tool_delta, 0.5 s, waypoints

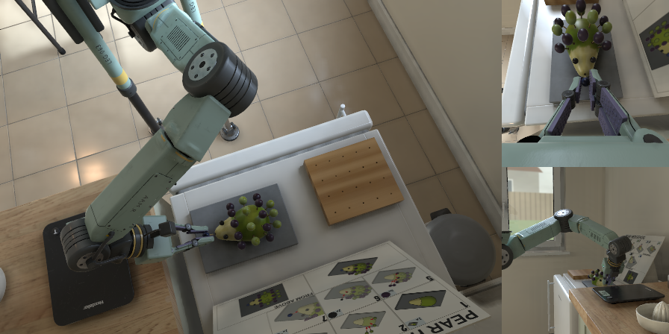R -159 791 115, 67 73 16, 23 0 -97, 13. Base. Camera 1699, -6 94 32, 100 6 0

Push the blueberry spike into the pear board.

R502499501500500500497 B500500500
